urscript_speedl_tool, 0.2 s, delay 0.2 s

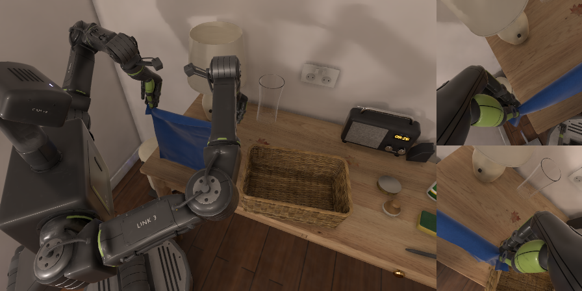R 6 545 607, -13 97 -21, 35 24 91, 0, tips 16 41 125, 22 51 126, 2 48 126, -12 47 122, -27 49 110. L -236 553 712, -11 96 -25, -40 -27 -88, 0, tips 15 -40 126, 22 -52 126, 3 -49 125, -12 -47 121, -28 -49 109. Camera 863, -2 73 68, 100 3 0

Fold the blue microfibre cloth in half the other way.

speedl(in_tool([0.001, -0.015, 0.012, 0.04, 0.00, 0.01]), a=5) # right
rq_move(255) # right
set_thumb([0.000, 0.000, 0.000]) # right
set_index([0.000, 0.000, 0.000]) # right
set_middle([0.000, 0.000, 0.000]) # right
set_ring([0.000, 0.000, 0.000]) # right
set_little([0.000, 0.000, 0.000]) # right
speedl(in_tool([0.001, 0.013, 0.018, 0.00, 0.00, 0.00]), a=5) # left
rq_move(255) # left
set_thumb([0.000, 0.000, 0.000]) # left
set_index([0.000, 0.000, 0.000]) # left
set_middle([0.000, 0.000, 0.000]) # left
set_ring([0.000, 0.000, 0.000]) # left
set_little([0.000, 0.000, 0.000]) # left
